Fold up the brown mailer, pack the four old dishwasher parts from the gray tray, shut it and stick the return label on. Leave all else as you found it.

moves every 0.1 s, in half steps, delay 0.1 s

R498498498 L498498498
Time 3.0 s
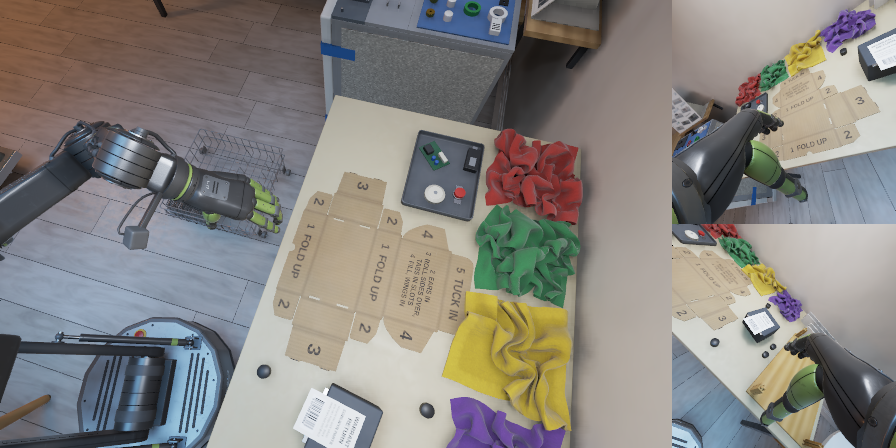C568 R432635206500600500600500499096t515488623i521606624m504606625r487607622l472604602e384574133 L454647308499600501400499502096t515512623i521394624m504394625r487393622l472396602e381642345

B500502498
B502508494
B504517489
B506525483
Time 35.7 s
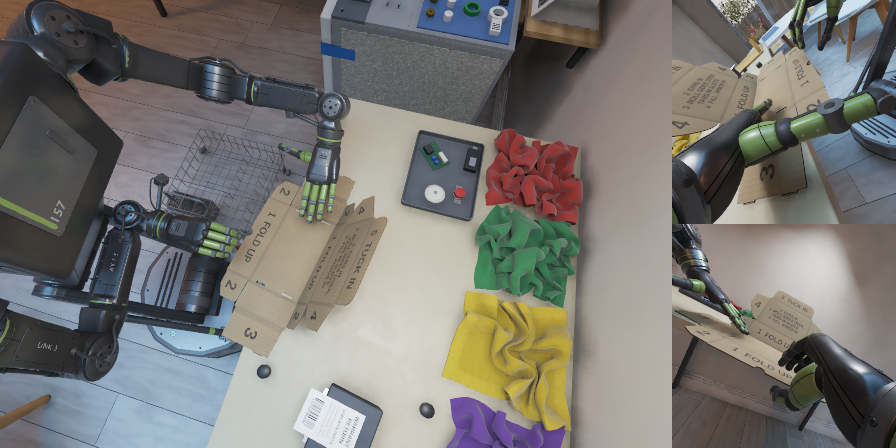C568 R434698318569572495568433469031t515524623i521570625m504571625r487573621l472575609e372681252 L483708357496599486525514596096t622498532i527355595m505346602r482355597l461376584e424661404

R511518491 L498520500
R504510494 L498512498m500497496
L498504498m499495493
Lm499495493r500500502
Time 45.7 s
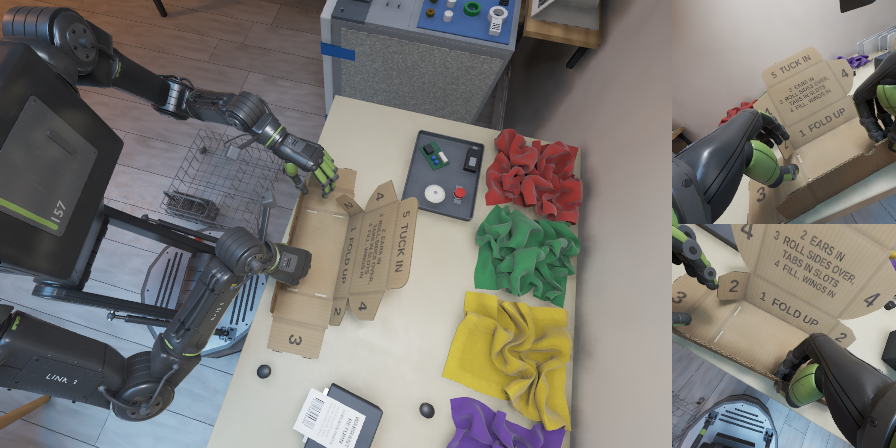C568 R469689306474592530593532482000t513533623i521544622m505546622r487547622l472549609e413664240 L483678345526589463410536525040t515481624i522426625m504426626r487425622l472423609e392674404

L460532560477496486500
L494568530486496493500
L534562500494498498500
L561530482
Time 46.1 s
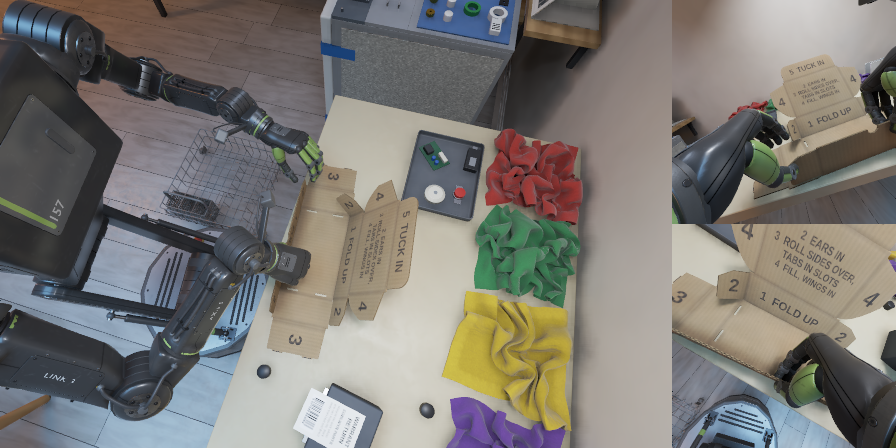C568 R469689306475592530593532482000t513533623i521544622m505547623r487547622l472549609e413664240 L477687355534581452413546516040t515481624i522426626m504426626r487425622l472423609e373669415

L564506470
L549500463
L531496456e532526446
L519496449t500498500e520526441
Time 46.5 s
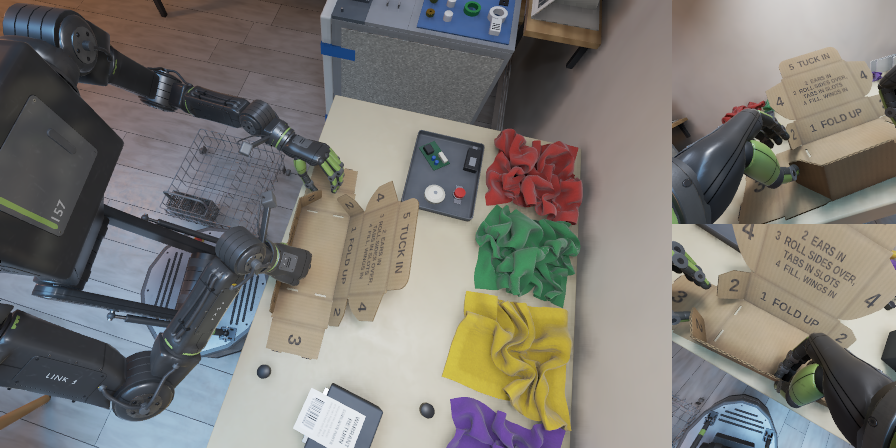C568 R470690306474592530593532482000t513533623i521544622m505546622r487547622l472549609e413664240 L489689348534581451413546516042t515482625i522426626m504426626r487425622l472423609e384672409

L507498448502500502500e515522449
L497498450504502504500t501497500
L487498451507506514500
Ri498484490r500499500 L483500455510512527500
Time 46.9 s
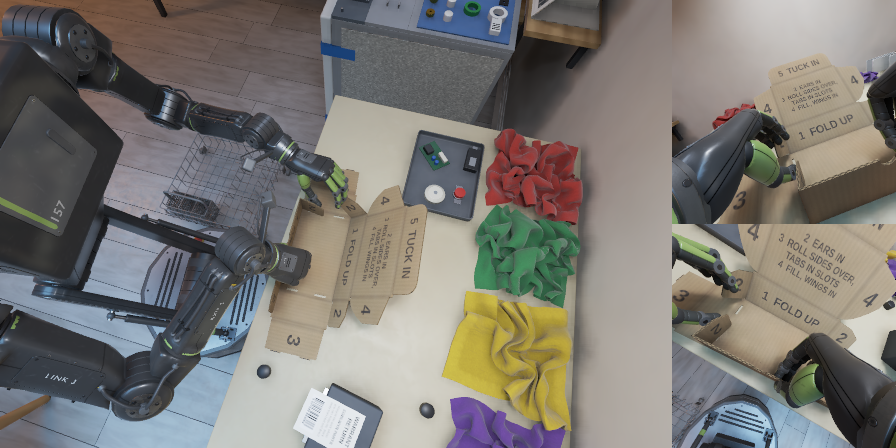C568 R469690306475592530593532482000t513533623i521544622m505546622r487546622l472549609e413664240 L490689338531582453412543518040t514481625i522426626m504426626r487426621l472423609e388677399

L478506463512514531500
L478508470512512531500
L473506478510510527500r500499500
Rm499497499r501498499 L473500484511510521500
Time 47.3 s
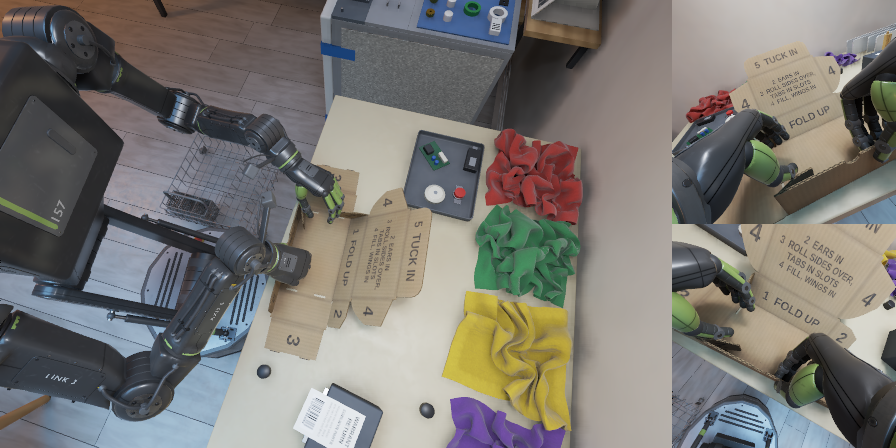C568 R469690306475592530593532481000t513533623i520544622m505546622r487547622l472549609e413664240 L486690331508590458407522528038t514479624i522426626m504426626r487425622l472423609e397677395

L494474496520516507500t502501500
L520440505530524494500t502503500
Rm501498499 L522440528529536484500t501503500
L507460549519548481500t499502500r500501500
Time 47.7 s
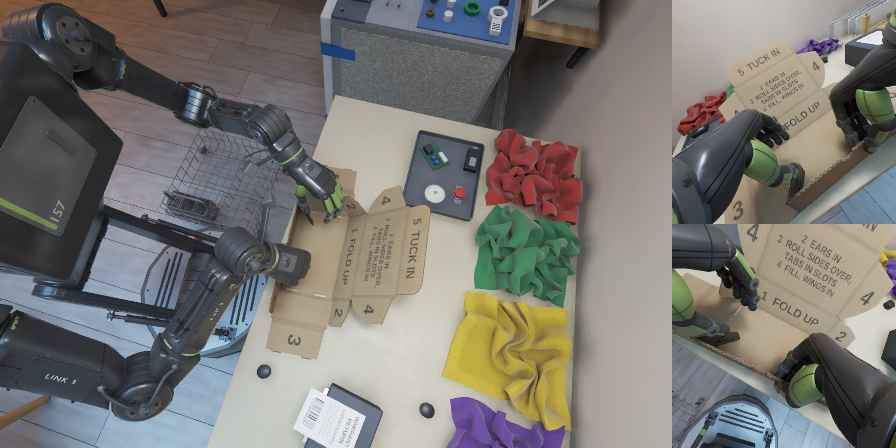C568 R469690306474592530593532482000t513532623i520543621m504547623r488547622l472549609e413665240 L486683331501596473411513545039t516480624i522426626m504426626r487424622l472423609e408673397

L494484568509556483500t499501500e505458576
L491494576503560486500t499500500e493460574
Rm500497498 L489502575499560488500e494462564
L491502576499560488500e499464550
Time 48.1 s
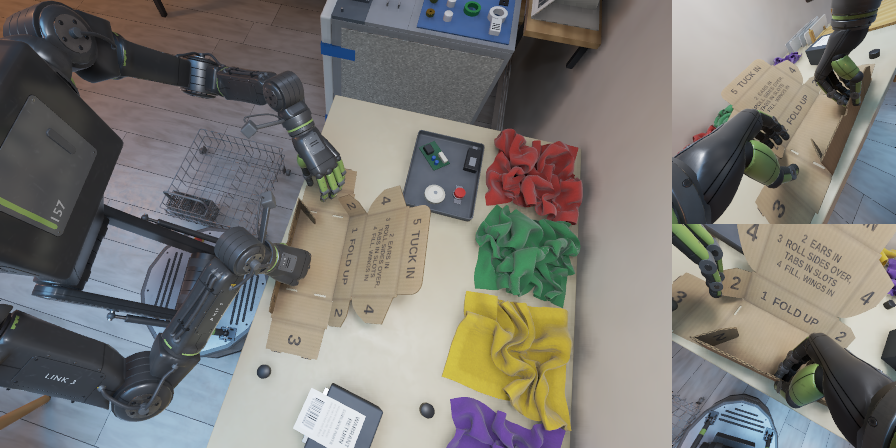C568 R469690306474592530593532481000t513533623i520543621m505547623r488547622l472549609e413664240 L485680346502598479440518578040t515481624i522426626m504426626r487425622l472423609e412663411

L491502574499560486500
L491500572497560486500
L490500561499552488500
L493498546501540492500
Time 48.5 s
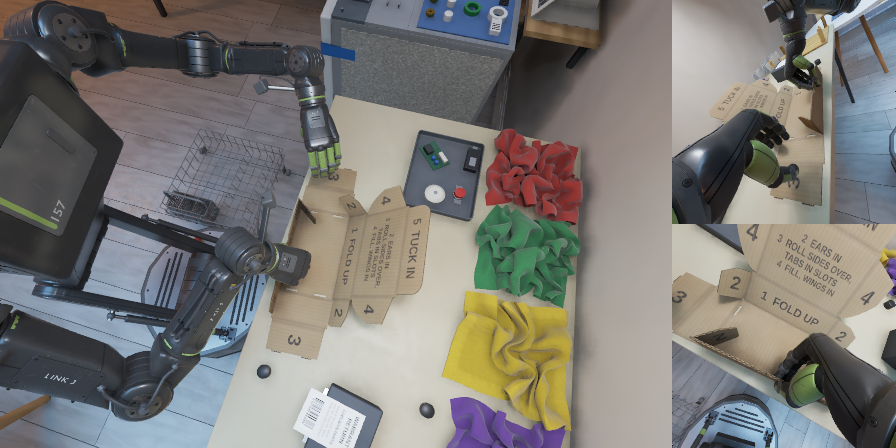C568 R469690306474592530593532481000t513533623i520543621m505547622r488547622l472549609e413664240 L483681362502597476480524595040t515481624i522426626m504426626r487425622l472423609e413656420

L496498526500524496500
L497498508500510498500
hold
hold
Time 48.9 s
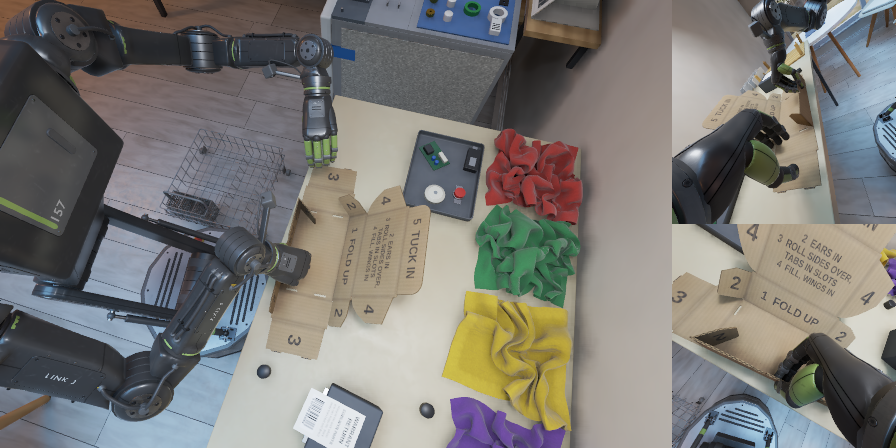C568 R469690306474592530593532482000t513533623i520543621m505547622r488547622l472549609e413664240 L483681367501597475496525597040t515481624i522426626m504426626r487425622l472423609e415654421

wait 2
L498500498
L500500498
L500500498
hold
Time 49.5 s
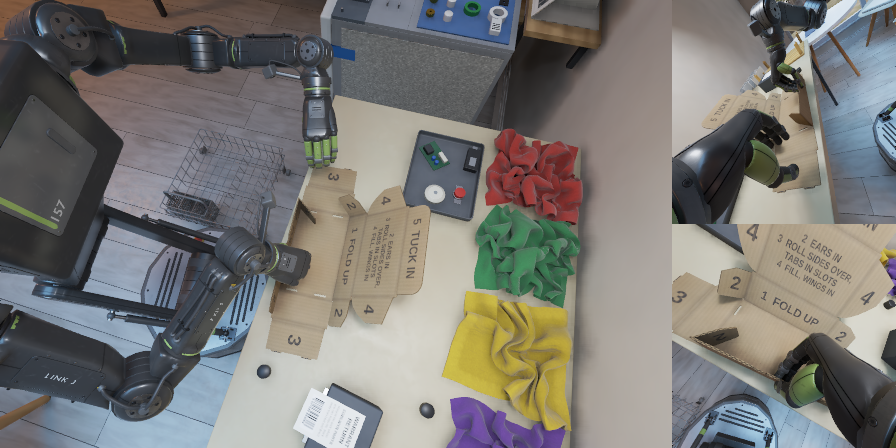C568 R469690306474592530593532481000t513533623i520543621m505547622r488547622l472549609e413664240 L483681367501597476496524597040t515481624i522426626m504426626r487425622l472423609e415654421

hold
R492490497501500508500 L502504500494506500500t500503500i499497500m500497500r500496500l500497500
R490474495503500514500t505534483m500498499r500499500 L504510500486512501500t500515500i499485500m500485500r500485500l500485499
R496460496503500512500 L508514501478516501500t500526500i500474500m500474500r500475500l500477495
R502458496 L512518503472520502500t500522500i500478500m500477500l500482494
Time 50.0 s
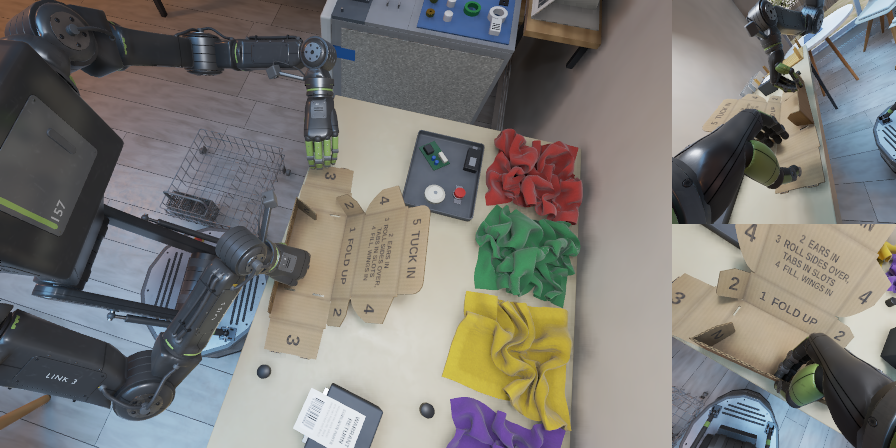C568 R468687305470590531591537482000t513533623i520544622m504547623r488548622l472549609e414664240 L484682367500596471500529596051t515486625i521420626m504420626r487419622l472417610e416654420

R506462498t505534484i498483489m500497499r501497498 L514526503470522502500t500513499i500488499m500487499r500488499l500491496
R506468498500500500500 L516532503472518502500r500495500
R502482498 L516540501480510501500
R500492498 L514542495488504501500r500499500
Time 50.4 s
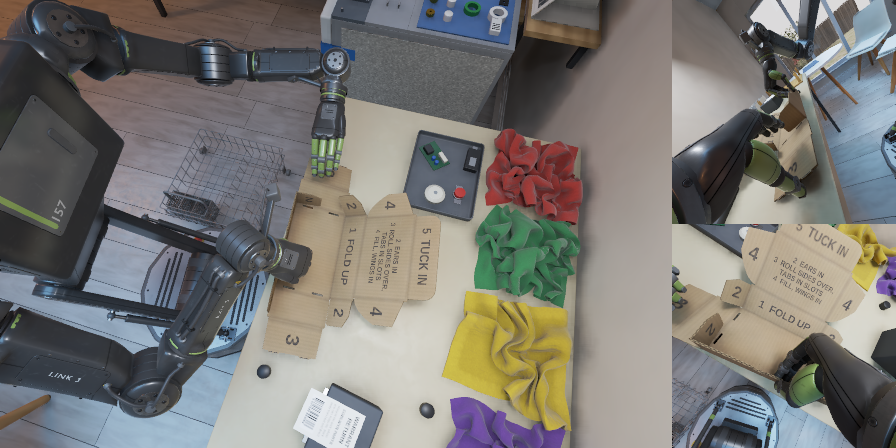C568 R469680305468589531590539482000t513533623i520544622m504547623r488548622l472549609e418661241 L487688367492587451512550586096t515508624i521398625m504397625r487398622l472398604e424655412

L503524478
Rr500498499 L496504464
R494504500 L496494464499494508500
R492514499 L506486474497484518500
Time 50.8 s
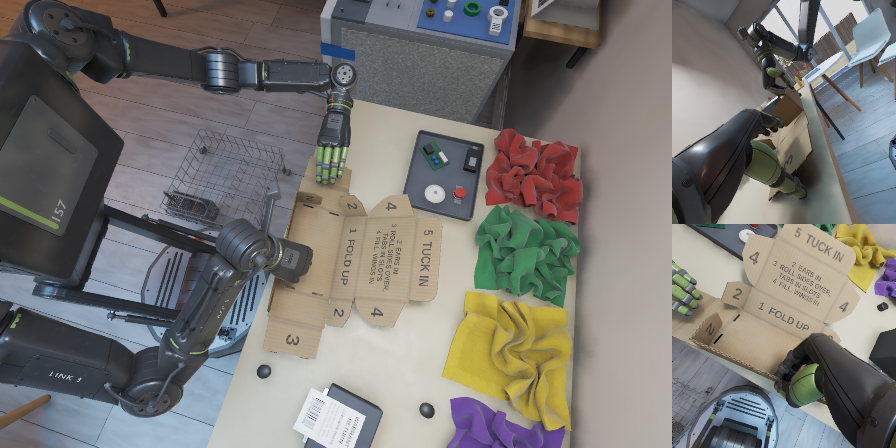C568 R470679305468589531590539482000t513533623i520544622m504547623r488548622l472549609e418661241 L488693363491584446514554583096t515509624i521397625m504397625r487397622l472398604e427656407

R490526499 L519470481496470530500
R490534501 L529460482495460544500
R490536503 L539460481494452554500t501496501
R492536501 L547468479494446560500t501495502
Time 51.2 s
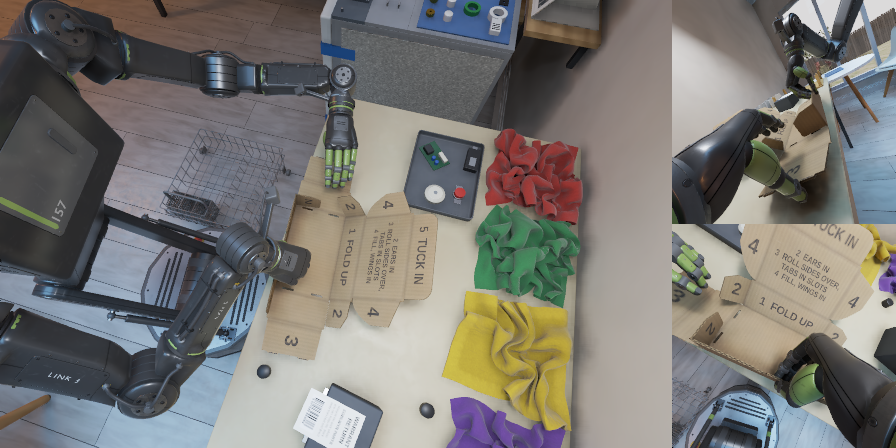C568 R468684305468589531590539482000t513533623i520544622m504547623r487548622l472549609e416663241 L492688359484580442485556582096t514512623i521397625m504397625r487397622l472398604e427657406

R494530500 L551476481494442562500t501495502
R496522498 L553484487494442564500
R496514498 L555490490494442564500t501496501
L553496491494444562500
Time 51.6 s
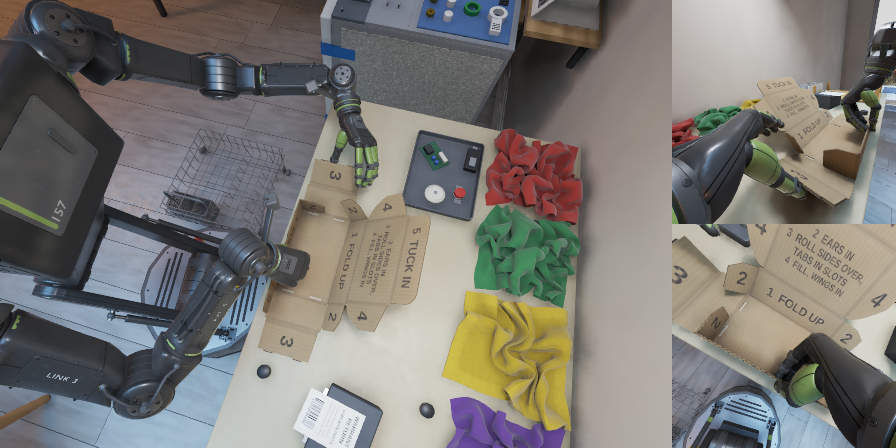C568 R468690306469590531591538482000t513533623i520544622m504547623r488547621l472549609e413665240 L503683356476568431432539562096t515508624i521397625m504397625r487397622l472398604e426658405

Rt505535483r500500501 L548504495494446558500e499496508
L542506499495450552500
L524502500496468532500
L508498497t502499500
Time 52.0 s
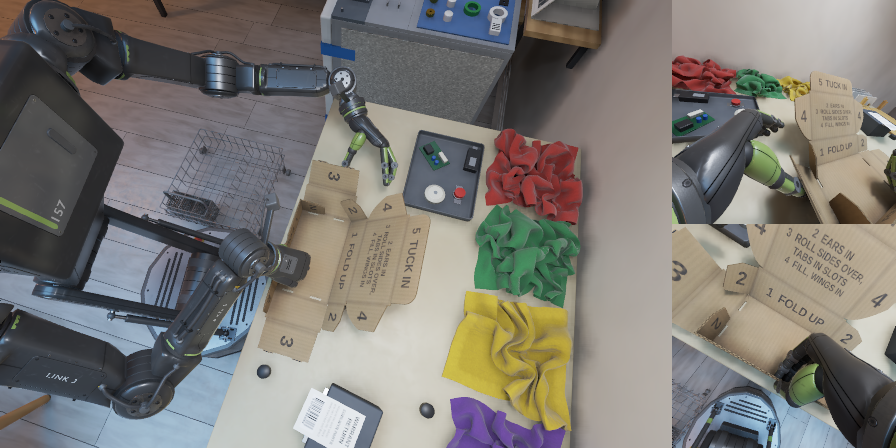C568 R468690305469590531591538481000t513533623i520544622m504547623r487547622l472549609e413665240 L514684355480553418403502525095t514507624i521397625m504397625r487397622l472398604e426657406

Rr500499499 Lt502500500
L498498498
Lt502500500
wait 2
L496496498t502500500
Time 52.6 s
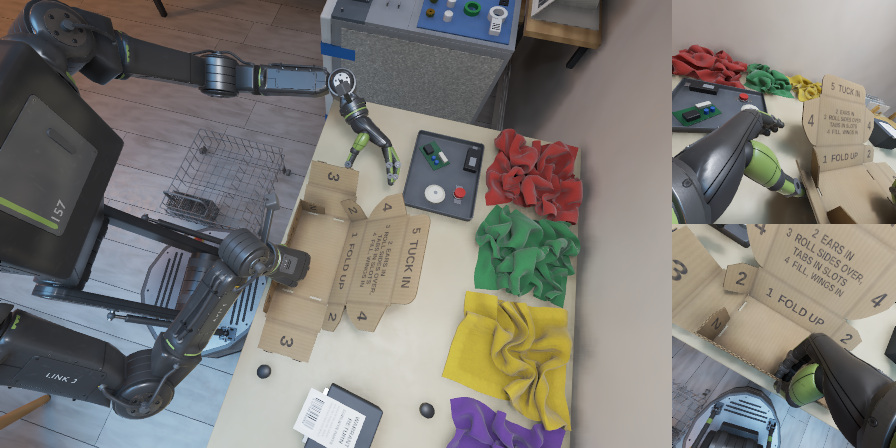C568 R468690305469590531591538482000t513533623i520544622m504547623r487547622l472549609e413665240 L515684355481553417403501523095t515508624i521397625m504397625r487397622l472398604e426657406

hold
Lt503500499
Lt503499500
Lt502498500
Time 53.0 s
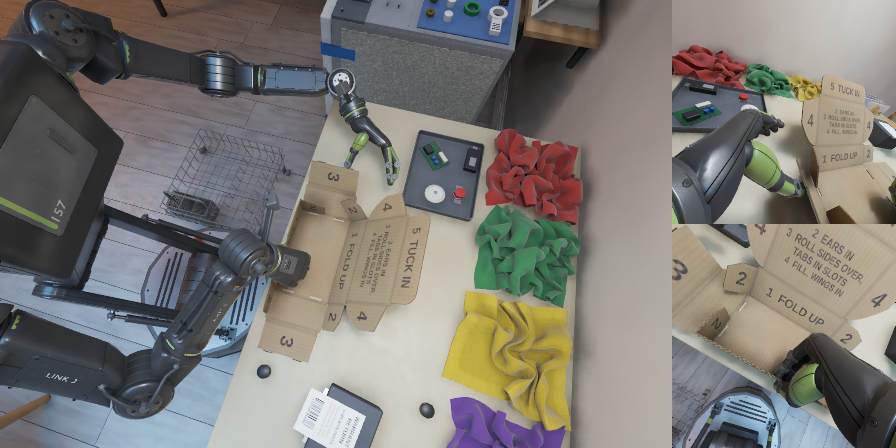C568 R468690305469590531591538482000t513533623i520544622m504547623r487547622l472549609e413665240 L515684355481553417403501523095t516507624i521397625m504397625r487397622l472398604e426657406

L498498498502500502500
L504496476503512508500t502498501
R494510500 L512494445503528516500
R494512500 L509490430503532520500
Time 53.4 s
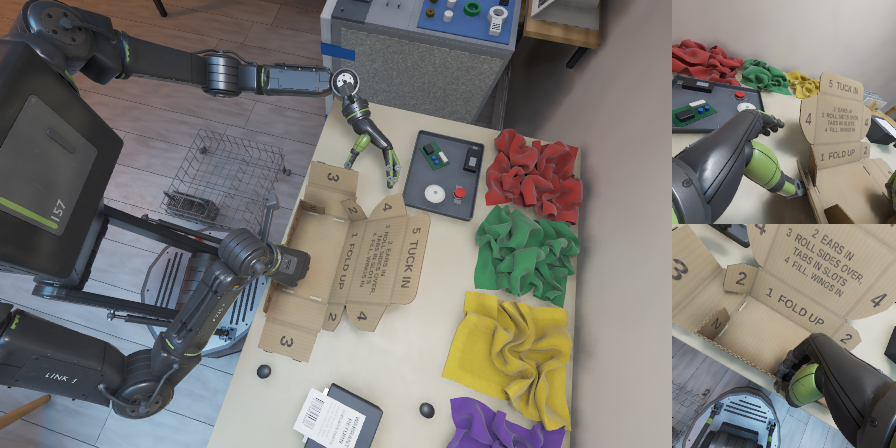C568 R468690305469590531591538481000t513533623i520544622m504547623r487547622l472549609e413665240 L515684352473553419404496529094t516506624i521397625m504397625r487397622l472398604e428656405

L500490438505528518500t501498500
L487490453503522512500
L478490466500516504500
L463492480498510496500
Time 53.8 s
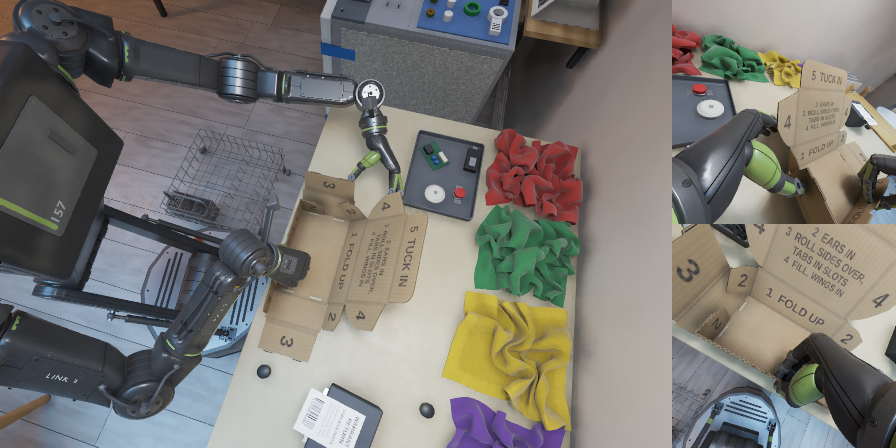C568 R468690305469590532591538482000t513532623i520543621m504547623r487547622l472549609e413665240 L514682340452549427413485547093t516505624i521397625m504397625r487397622l472398604e442648394

L447492490499504492500
L438490498497500488500t500501500
L438488500495500486500
L442490500495498488500
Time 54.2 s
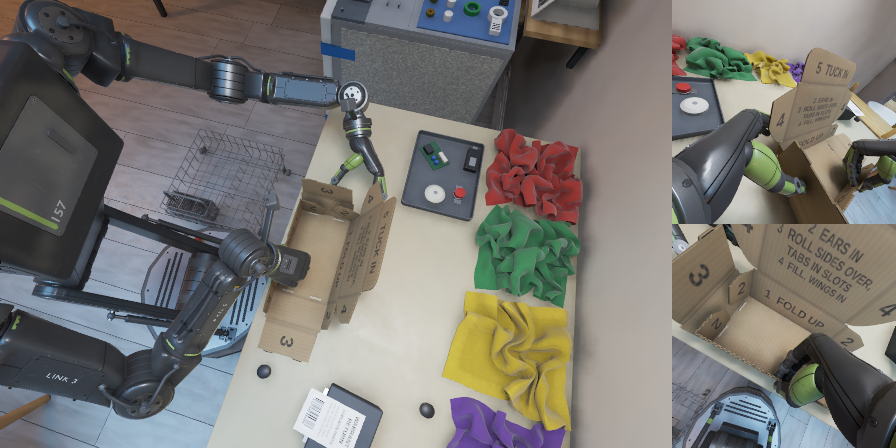C568 R468690306469590531591538481000t513532623i520544621m504547623r487547622l472549609e413665240 L501680338454552428414494550093t516505624i521397625m504397625r487397622l472398604e430657401

L448490499495496488500
L464494498497498492500i501501500
L484496499
Li501502501
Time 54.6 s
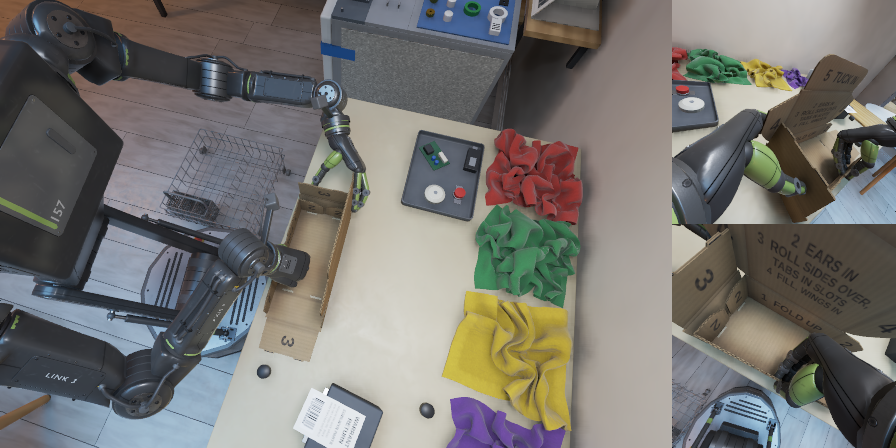C568 R468690306469590531591538482000t513532623i520543621m504547623r487547622l472549609e413665240 L494679339459553426413500549093t516505624i521397625m504397625r487397622l472398604e422661406

L498498498500500500500
hold
L498498498t500499500
Li500503501
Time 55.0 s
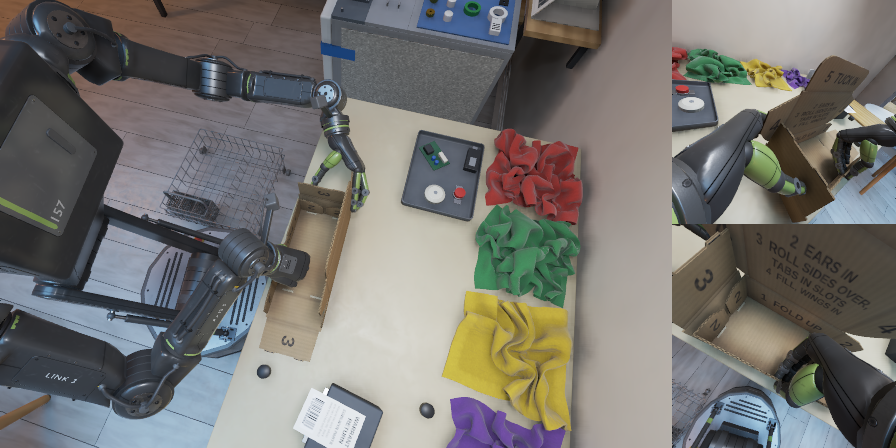C568 R468690306469590531591538482000t513532623i520543621m504547623r487547622l472549609e413665240 L494679339459553426413500549093t515505624i521397625m504397625r487397622l472398604e422661406

Rt504535483
L494500494500496500500
L491500489500492500500
Ri498484491r500500501 L489500483500492498500t501500500
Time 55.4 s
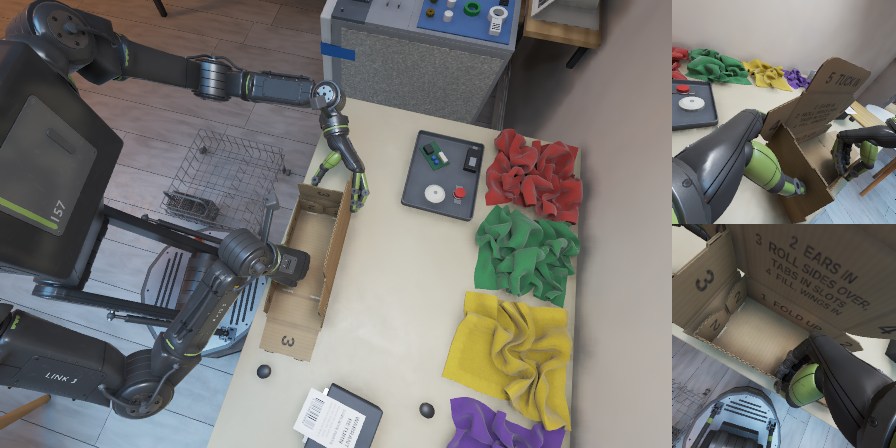C568 R468690306469590531591538482000t513532623i520543621m504547623r487547622l472549609e413665240 L494679338460553425412500547092t515505624i521398625m504397625r487397622l472398604e421661406

L489500479500494500500e488506505
L490504475500494500500t501500500e492504501
L489506477
L488512475500496500500
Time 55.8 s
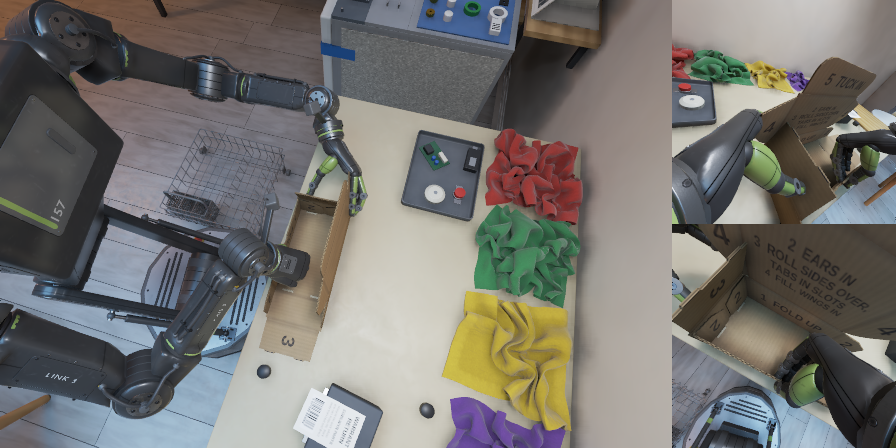C568 R468690306469590531591538482000t513532623i520543622m504547623r487548623l472549609e413665240 L493679335464553423409500542092t515505624i521398625m504397625r487397622l472398604e418662407

L488518473500496500500t502500500
L487522477502496500500
L489524481
L493522491502496500500
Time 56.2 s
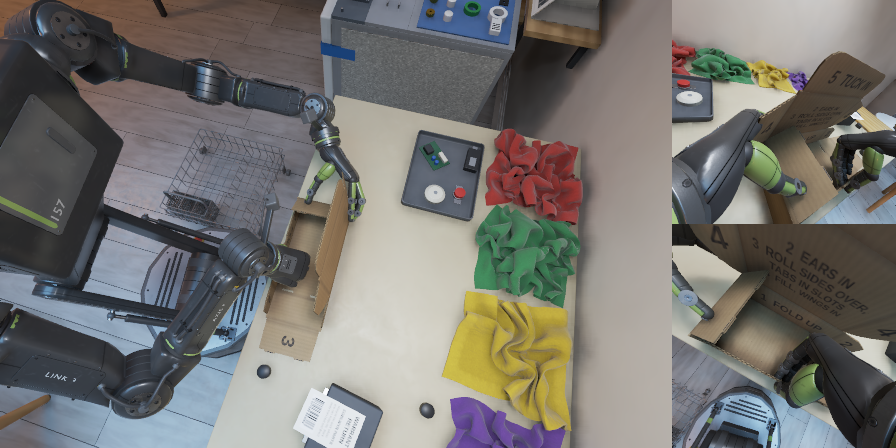C568 R468690306469590532591538482000t513532623i520543622m504547623r487548623l472549609e413665240 L493682332467553422408500539093t517505624i521398625m504397625r487397622l472398604e417664406

L492522495t499499500
L492518497502496500500
Ri498485490r500499499 L496514498t496499500
L506510498500492498500t495499500i499502500
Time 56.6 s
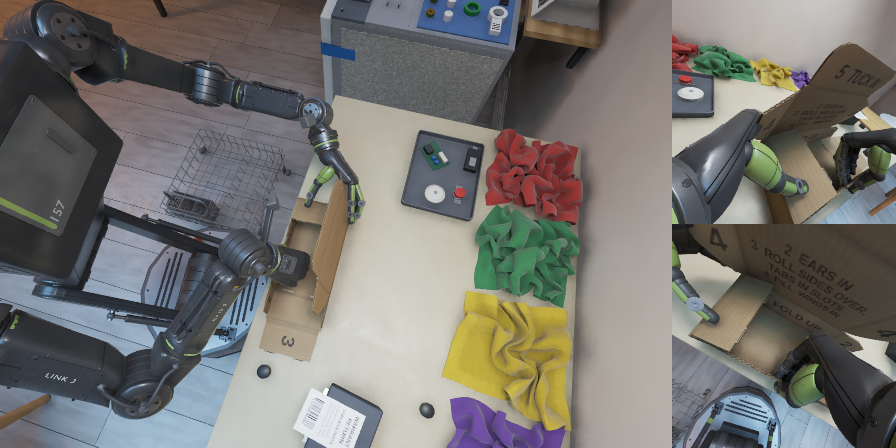C568 R468690306469590532591538482000t513532623i520543622m504547623r487548623l472549609e413665240 L493684332468553421407500537093t520505624i522398625m504397625r487397622l472398604e416665406

L518508499500484498500t493499500
L528506500500480498500i499500499
L528504500500482498500t492498500i500498500
L518504499500488498500t492497500i500498500
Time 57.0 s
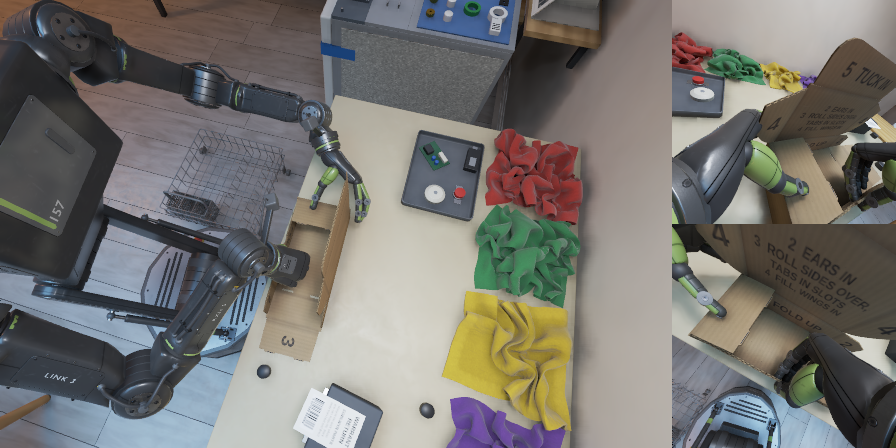C568 R468690306469590532591538482000t513532623i520543621m504547623r487548622l472549609e413665240 L497685332476553418404500528093t519507624i521400625m504397625r487397622l472398604e415665405

Lt491497500
hold
Lt491496500
Lt490496500
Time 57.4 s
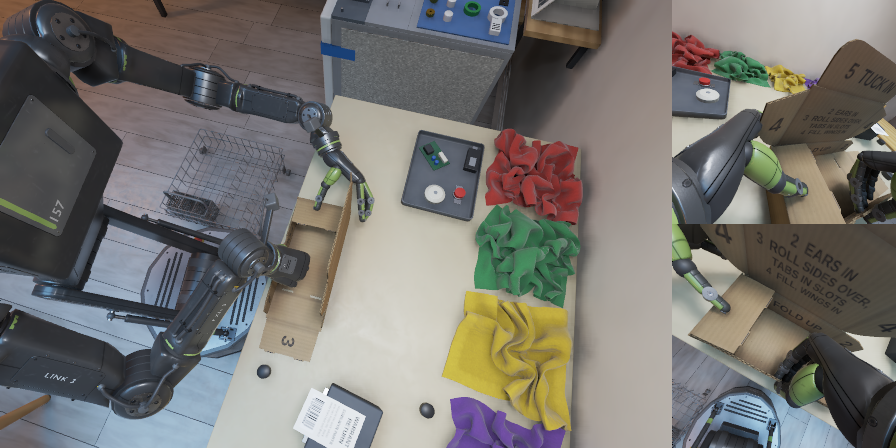C568 R468690306469590532591538482000t513532623i520543621m504547623r487548622l472549609e413665240 L499685332479552417403500525094t517507624i521399626m504397625r487397622l472398604e416665405

hold
hold
hold
Rt502521493i499492496m500499500 Lt491496499
Rt500502500i500499500m500499500r500499500 Lt490496499
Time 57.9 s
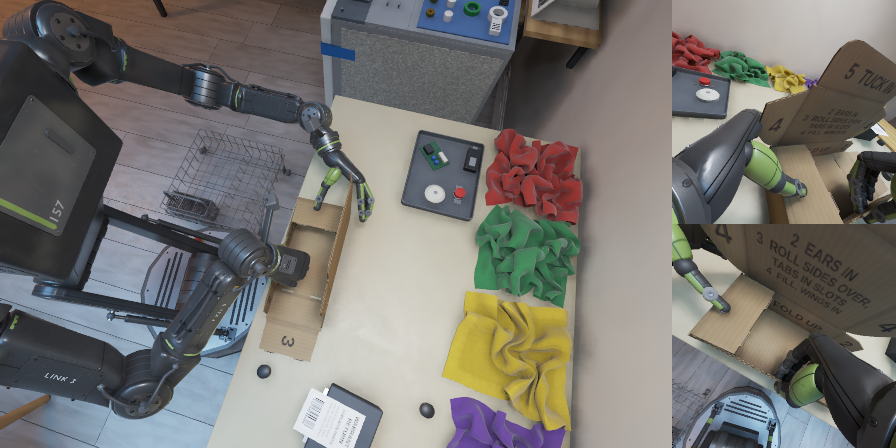C568 R468690306469590532591538482000t513532623i520543621m504547623r487548622l472549609e413665240 L499685332479552417403499524094t516508624i521400626m504397625r487397622l472398604e415666405

Rt500498500i500502500m500502500r500502500l500502500
Rt500497499i501504500m500505500r500505500l500504500 Lt491496500
Rt500493499i501512501m500516501r499514500l500511500 Lt491495500
Rt501492500i501519502r500517500l499515500
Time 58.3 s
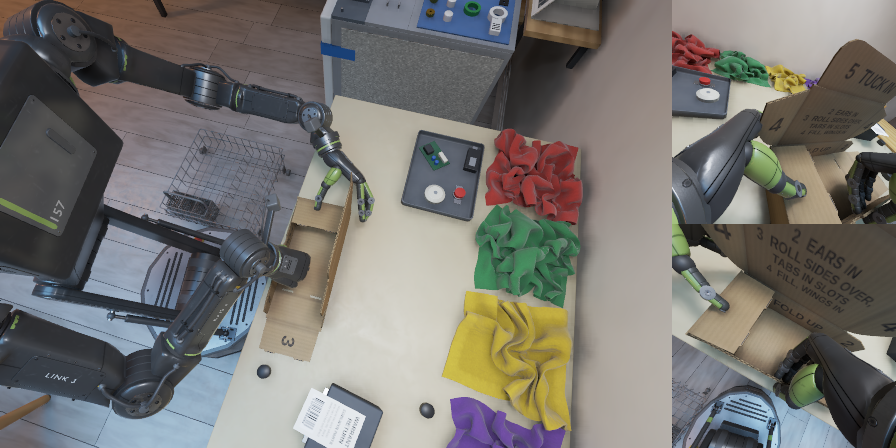C568 R468691306468589531590539482003t513529623i521545621m504549623r487549622l472551609e412665241 L499685332479552417403499524094t515507623i521400626m504397625r487397622l472398604e415666405

Rt502498501i500517503m500512501l500511500
Rt502503501m500506501l500508500
Rt501505501i499504502m500503501l501505500
Ri500501501
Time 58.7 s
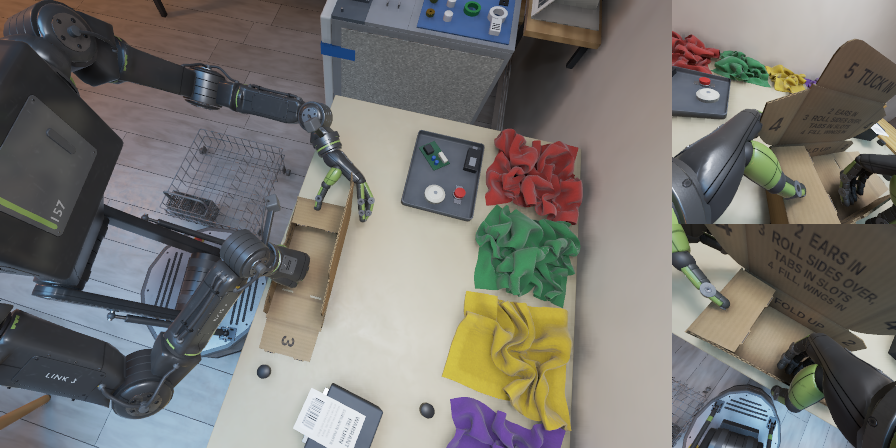C568 R467691306468589531590539482026t514524624i521565624m504565624r487566622l472566609e412665241 L499685332479552417403499524094t515507623i521400626m504397625r487397622l472398604e415666405

R500488498m500501501
R500468498
R499450508500502494500 Lt492496500
R498440526499504482500
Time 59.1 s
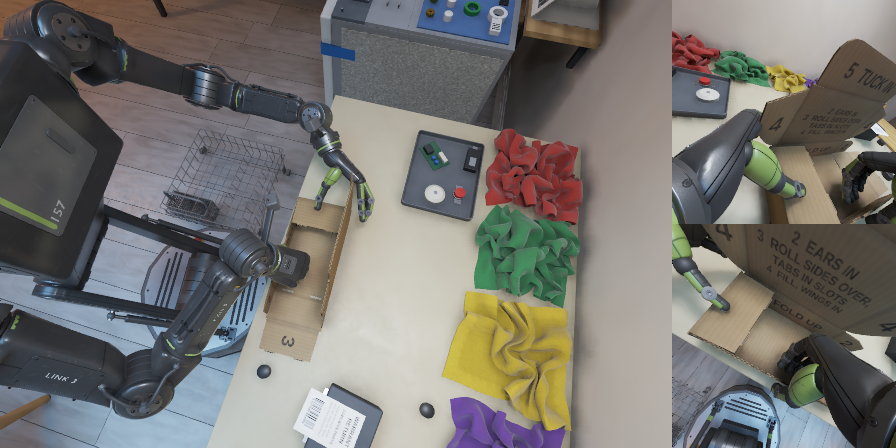C568 R467687306468589531590539482024t515527624i521566625m504567626r487566622l473569609e414664241 L499685332479552417403499524094t515507623i521400626m504397625r487397622l472398604e415665405

R501448546496506470500e523488516
R500470564495508458500e523488516
R501490574497508450500e510500527
R499498578497508448500e499514544
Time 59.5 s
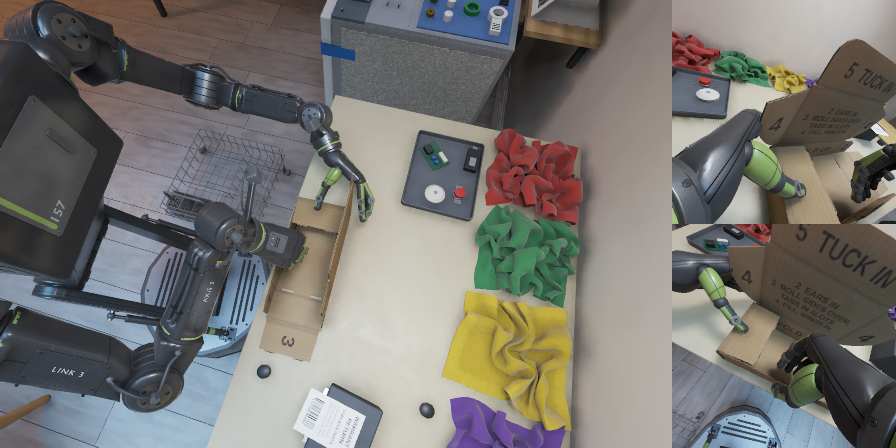C568 R469679317493595530596514476024t515527624i521566625m504567626r487566622l473569609e418662246 L499685332479552417403499524094t515507623i521400626m504397625r487397622l472398604e415666405

R501502580497508454500e496514556
R507510583500506466500e500510564
R508518567499504480500e500506554
R504520532
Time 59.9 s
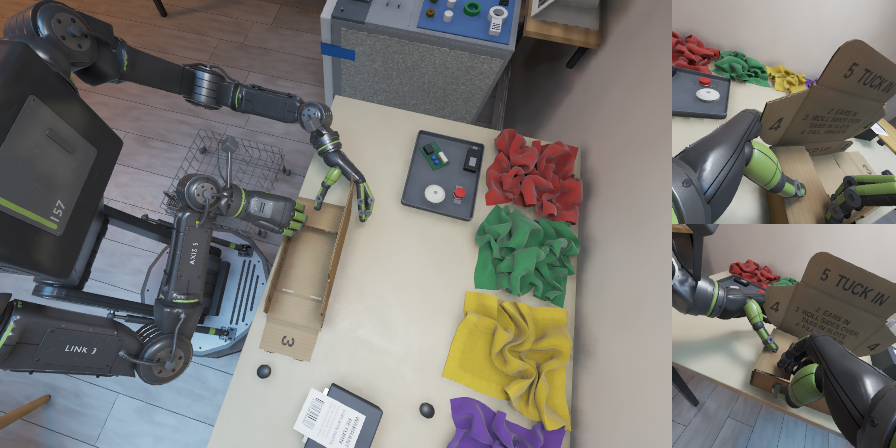C568 R471680332521593529595487472024t515527624i521566625m504567626r487566622l473569609e418664255 L499685332479552417403499524093t515507623i521400626m504397625r487397622l472398604e415666405

R500516506r501501499 L505498508t494497500
R498516496502500500500 L514488527
R498516496 L526484556t497498500
L533488584t499499500
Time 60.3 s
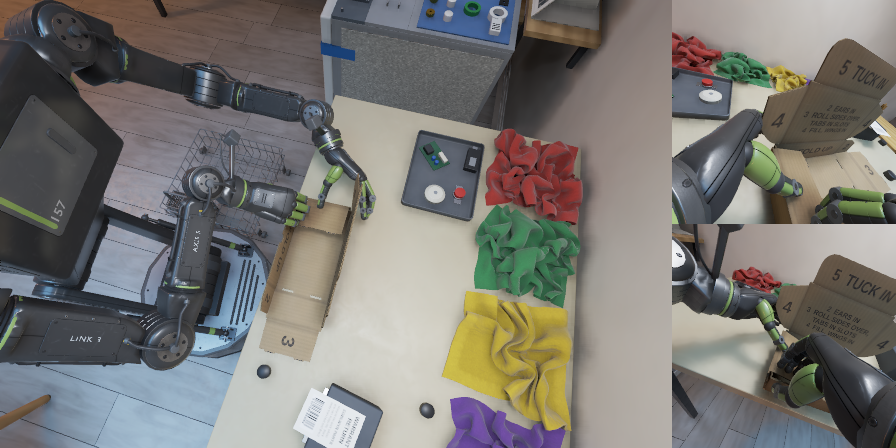C568 R471683337525592529594483471023t515527624i521566625m504566625r488567621l473569609e417665259 L500684334479553418403500524091t510504624i521400626m504397625r487397622l472398604e416665405

L532494592t504503501
Ri499501500m500502501 L525498578t506505501
R496510496 L517498551
L507498520
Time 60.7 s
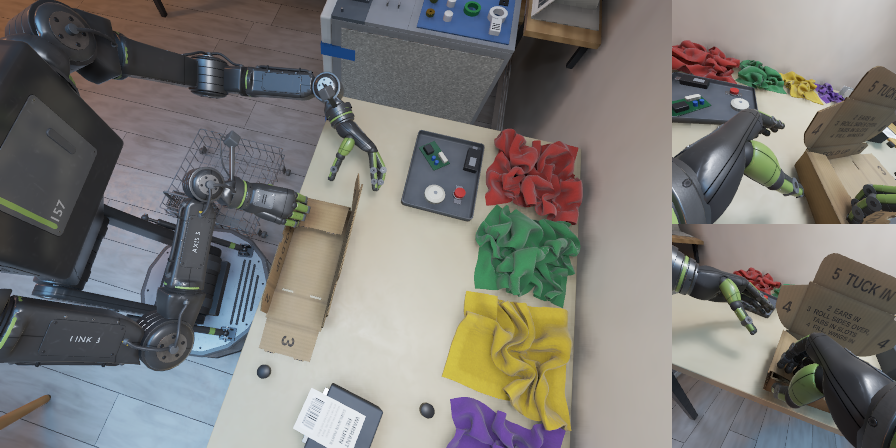C568 R472683337526592529594483470023t515527624i521566625m504565624r488567621l473569609e417665259 L507683354479552417403500524095t513508624i521400626m504397625r487397622l472398604e420660410

Ri500501501 L500496504502498500500
Rm499502502 L498498498
hold
Lt500498500m500502500r500502500l500502501
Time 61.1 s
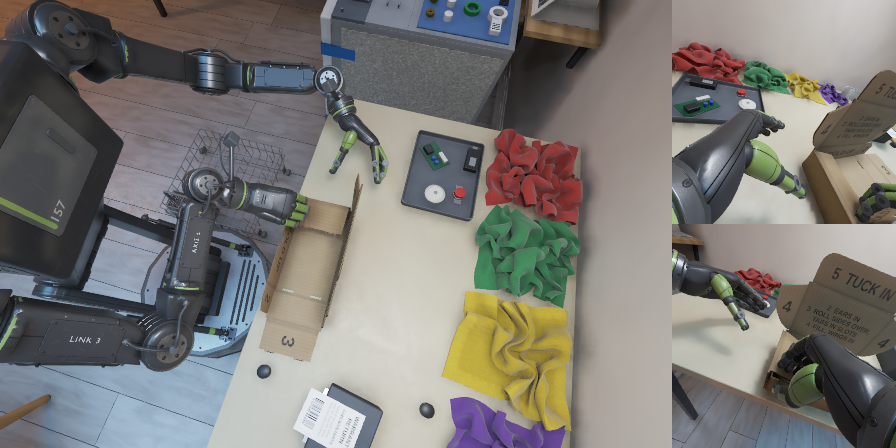C568 R471683337526592529594483471024t515527624i521566625m504566625r488567621l473569609e417665258 L507683355480553418403500524095t515508624i521400626m504397625r487397622l472398604e420660410

Rm500502501 L494498500501506492500t500488500i500508499m500512500r500512500l500509504
L488496503501516484500m500512500r500512500
L480496505500524474500i500508499m500512500r500512500l500507503
L473494508500532464500t500493499i501510500m500512500r500512500l501511502
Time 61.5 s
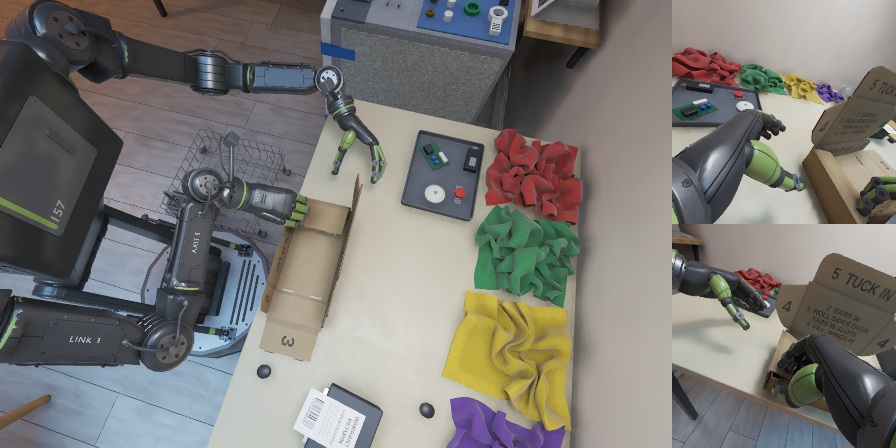C568 R471683337526592529594483471024t515527624i521566626m504566625r488567621l473569609e417665258 L506683356479555419404505529076t515498625i520407626m504407625r487407622l472406607e420660410

L469496508501536460500t500492500i500507500m500507500r500506500l501508501
Rm500503501 L469494508501538458500t501486500i500507500m500502500r500503500
L467494508503538460500t500496500i500505500m500504500r500503500l500503500
L467494508503538460500t500499500i500502500m500501500
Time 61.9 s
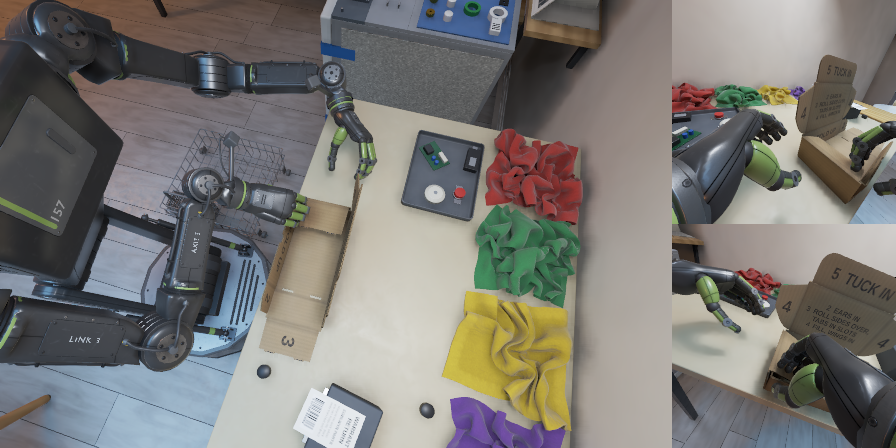C568 R471683337526592529594482470024t515527624i521566626m504566625r488567621l473569609e417665258 L500682358475561425420531552056t515488624i521416625m504417625r487417622l473415609e421660408

L469496508501538458500t501485498i500509499m500507499
Ri500500499 L470496506501538458500t500497500i500502500m500501500
L468498500503538460500t500503500m500501500
L468502494503538460500
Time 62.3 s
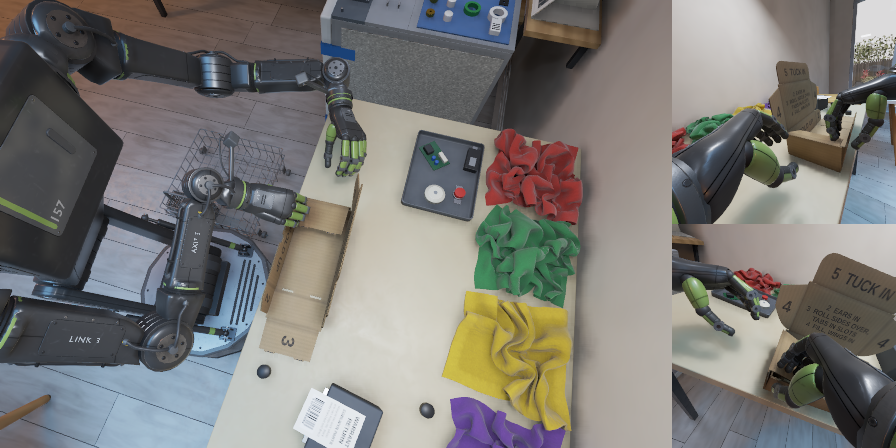C568 R471683337526592529594483470024t515527624i521567625m504566625r488567621l473569609e417665258 L493682360476571434455552573042t516480624i521423625m504421625r487420622l473418609e424659408

L469504488501538460500
Ri500500501m500503502 L467506486501538460500
L467508482501536458500
L470508476501536458500
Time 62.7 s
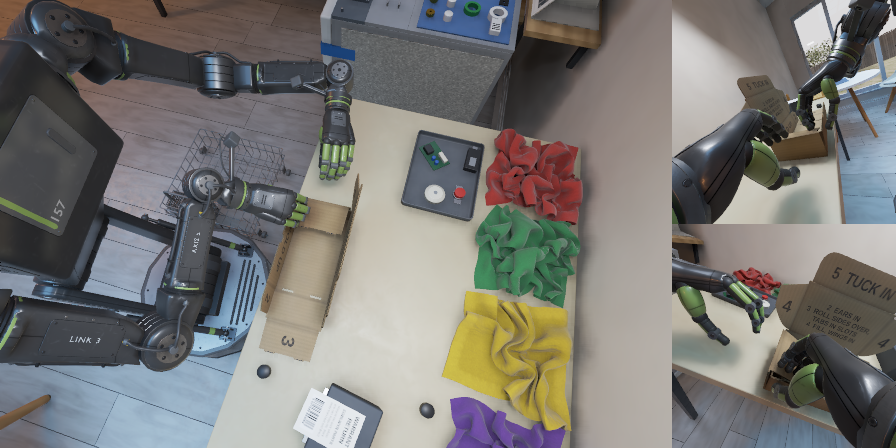C568 R471683337526592529594483470024t515527624i521567625m504566625r488567621l473569609e417665258 L487684358480577440489559580049t515485624i521421625m504421625r487420622l473418609e425658406

L483510459502528470500
L502508440501516484500
Ri500499500 L513506427500508494500
L519502425500502498500e525498462
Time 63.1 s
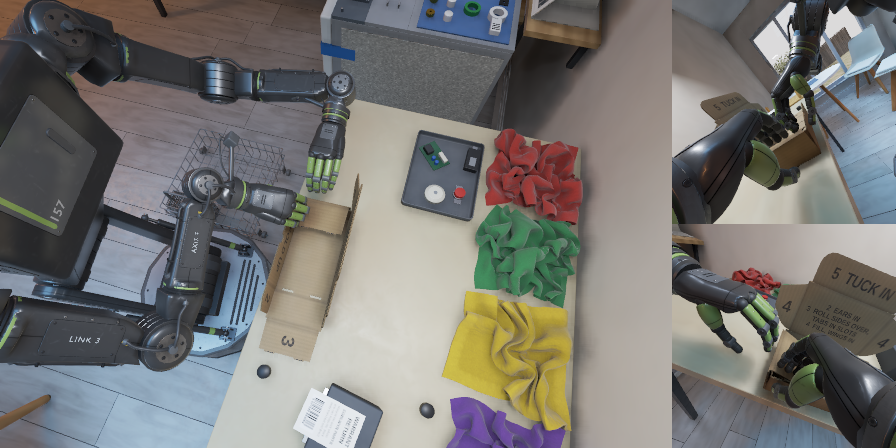C568 R471683337526592529594483470024t515527624i521567625m504567625r488567621l473569609e417665258 L484686350486582444519558580049t515485624i521421625m504421625r487420622l473418609e427659402

L512506435504500498500e516498471
L501514452510498497500
Rm499503502 L496512472
Ri499500500
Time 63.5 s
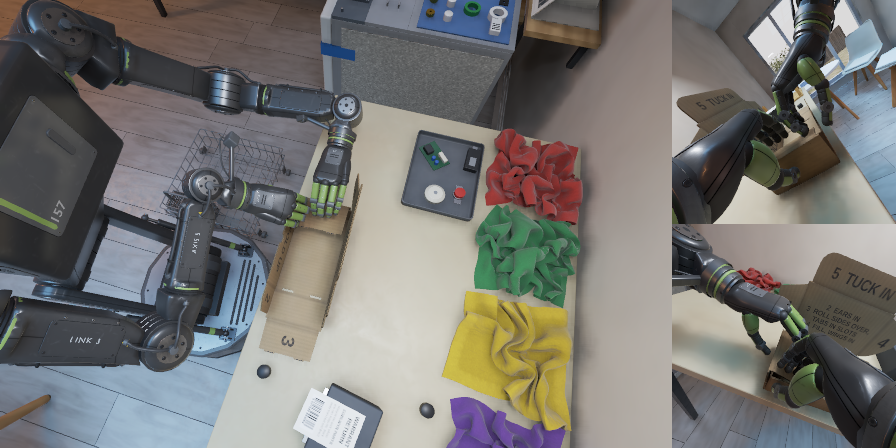C568 R471683337526592529594483470024t515527624i521566625m504566625r488567621l473569609e417665259 L487689336487585448521553582049t515485624i521421625m504421625r487420622l473418609e430660395

L498498498500500500500
hold
Lt500498500i500502500m500502500r500502500l500502500
Ri500499500 L498502498506500498500t500495500i500505500m500505500r500505500l500505500
